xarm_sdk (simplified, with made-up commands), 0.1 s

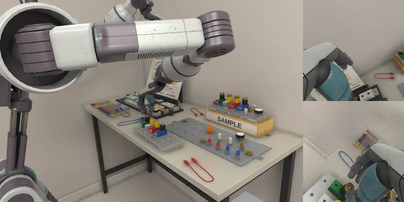R 567 88 961, 0 7 -100, -9 99 7, 27, tips 22 34 153, 34 82 155, 9 82 155. L 752 159 1326, 0 0 -100, -100 0 0, 119, tips 22 14 152, 30 -130 154, 6 -130 154. Camera -125 -869 1372, 58 76 -29, 78 -62 -7
right.set_servo_cartesian([567.1, 88.0, 961.3, 175.9, 0.2, -175.0])
right.set_gripper_position(196)
right.move_thumb(21.7, 34.2, 153.1)
right.move_index(34.0, 82.3, 154.6)
right.move_middle(8.8, 81.8, 154.8)
left.set_servo_cartesian([752.1, 159.2, 1325.8, -179.7, -0.2, -90.2])
left.set_gripper_position(850)
left.move_thumb(21.5, 13.6, 151.9)
left.move_index(29.9, -129.6, 153.6)
left.move_middle(5.8, -130.1, 154.5)

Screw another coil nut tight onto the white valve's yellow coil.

right.set_servo_cartesian([577.4, 85.2, 971.4, 176.4, 0.3, -166.6])
right.set_gripper_position(194)
right.move_thumb(21.7, 33.8, 153.2)
right.move_index(34.0, 82.1, 155.0)
right.move_middle(8.8, 81.7, 154.9)
left.set_servo_cartesian([752.2, 159.0, 1325.4, -179.8, -0.1, -90.2])
